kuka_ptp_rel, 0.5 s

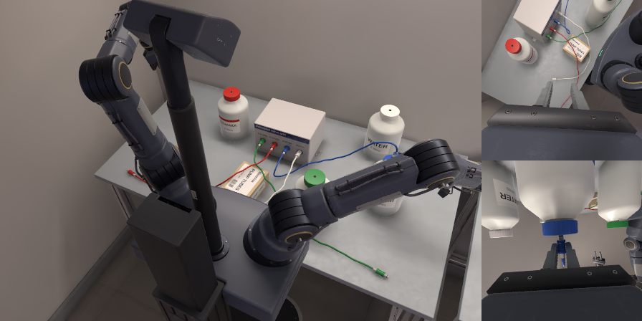R joints 51 45 8 72 41 93 47, 471 -379 242, 23 93 -28, -97 24 -1, 15. L joints 56 -18 30 98 10 89 -92, 310 305 455, 13 -29 -95, -90 -43 0, 36. Torso joints 591. Base. Camera -481 -414 1176, 57 37 -73, 47 -88 -7

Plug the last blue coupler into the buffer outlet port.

R: PTP_REL {A1 0.03, A2 0.66, A3 -0.08, A4 -0.24, A5 -0.10, A6 -0.21, A7 -0.35}
R: GRIP(0.0)
L: PTP_REL {A1 0.01, A2 0.08, A3 0.10, A4 -0.07, A5 -0.04, A6 0.00, A7 0.10}
